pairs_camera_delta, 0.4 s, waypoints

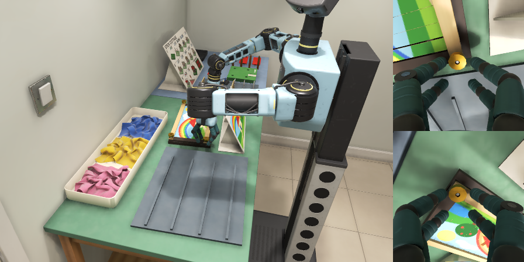R 73 -141 1558, -10 85 52, 44 50 -74, 31, tips 18 -23 131, 19 23 131, -19 23 131, -19 -23 131. L 37 36 1289, -6 87 49, 92 23 -30, 31, tips 19 24 131, 19 -24 132, -19 -23 131, -19 23 131. Base. Camera 798, 2 -83 -56

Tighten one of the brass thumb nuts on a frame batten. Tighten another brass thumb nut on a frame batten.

R: position x=+14 y=+5 z=-8 rotation rx=+1.3 ry=-47.1 rz=-31.6 grip=+1 thumb thumb_x=+0 thumb_y=-1 thumb_z=+1 index index_x=+0 index_y=+0 index_z=+0 middle middle_x=+0 middle_y=+0 middle_z=+0 ring ring_x=+0 ring_y=+1 ring_z=+0 | L: position x=+17 y=-1 z=+1 rotation rx=+1.3 ry=-47.0 rz=-31.6 grip=-1 thumb thumb_x=+0 thumb_y=+0 thumb_z=+0 index index_x=+0 index_y=+0 index_z=+0 middle middle_x=+0 middle_y=+1 middle_z=+0 ring ring_x=+0 ring_y=+0 ring_z=+0 | base forward=+0 left=+0 turn_left=+0.0
